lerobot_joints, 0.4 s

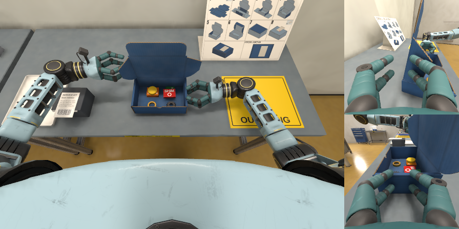R joints 12 27 -22 80 107 -75 -4, 442 -76 881, 0 97 -23, 100 0 0, 32, tips 19 -24 131, 19 24 131, -19 24 131, -19 -24 131. L joints 19 46 -23 79 133 -65 -2, 524 198 973, 29 -95 -14, -96 -29 0, 31, tips 19 23 131, 19 -24 131, -19 -24 131, -19 22 131. Torso joints 742. Base. Head 0 66. Camera 110 0 1419, 41 0 -91, 0 -100 0
{"right_j1.pos": 12.2, "right_j2.pos": 26.8, "right_j3.pos": -21.5, "right_j4.pos": 80.1, "right_j5.pos": 107.2, "right_j6.pos": -74.5, "right_j7.pos": -3.6, "right_grip.pos": 28, "right_thumb_x.pos": 18.8, "right_thumb_y.pos": -24.0, "right_thumb_z.pos": 131.3, "right_index_x.pos": 18.6, "right_index_y.pos": 24.0, "right_index_z.pos": 130.9, "right_middle_x.pos": -18.6, "right_middle_y.pos": 23.8, "right_middle_z.pos": 131.1, "right_ring_x.pos": -18.6, "right_ring_y.pos": -24.0, "right_ring_z.pos": 131.1, "left_j1.pos": 18.8, "left_j2.pos": 46.2, "left_j3.pos": -23.2, "left_j4.pos": 79.3, "left_j5.pos": 133.0, "left_j6.pos": -64.7, "left_j7.pos": -2.4, "left_grip.pos": 28, "left_thumb_x.pos": 18.8, "left_thumb_y.pos": 23.4, "left_thumb_z.pos": 131.2, "left_index_x.pos": 18.6, "left_index_y.pos": -24.1, "left_index_z.pos": 130.9, "left_middle_x.pos": -18.6, "left_middle_y.pos": -24.0, "left_middle_z.pos": 130.8, "left_ring_x.pos": -18.6, "left_ring_y.pos": 22.3, "left_ring_z.pos": 130.8, "t1.pos": 741.9, "forward.pos": 0.0, "left.pos": 0.0, "turn_left.pos": 0.0, "pan.pos": 0.0, "tilt.pos": 66.0}

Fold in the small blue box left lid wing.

{"right_j1.pos": 12.4, "right_j2.pos": 26.5, "right_j3.pos": -22.1, "right_j4.pos": 79.5, "right_j5.pos": 106.5, "right_j6.pos": -74.2, "right_j7.pos": -3.7, "right_grip.pos": 30, "right_thumb_x.pos": 17.0, "right_thumb_y.pos": -25.8, "right_thumb_z.pos": 130.8, "right_index_x.pos": 18.6, "right_index_y.pos": 24.1, "right_index_z.pos": 131.4, "right_middle_x.pos": -18.6, "right_middle_y.pos": 26.3, "right_middle_z.pos": 131.8, "right_ring_x.pos": -18.6, "right_ring_y.pos": -25.6, "right_ring_z.pos": 131.2, "left_j1.pos": 24.5, "left_j2.pos": 40.6, "left_j3.pos": -29.6, "left_j4.pos": 78.7, "left_j5.pos": 129.3, "left_j6.pos": -64.0, "left_j7.pos": -0.5, "left_grip.pos": 30, "left_thumb_x.pos": 17.8, "left_thumb_y.pos": 25.5, "left_thumb_z.pos": 130.6, "left_index_x.pos": 18.6, "left_index_y.pos": -23.7, "left_index_z.pos": 131.2, "left_middle_x.pos": -18.6, "left_middle_y.pos": -24.3, "left_middle_z.pos": 131.2, "left_ring_x.pos": -18.6, "left_ring_y.pos": 25.3, "left_ring_z.pos": 130.8, "t1.pos": 741.8, "forward.pos": 0.0, "left.pos": 0.1, "turn_left.pos": 0.0, "pan.pos": 0.0, "tilt.pos": 65.9}
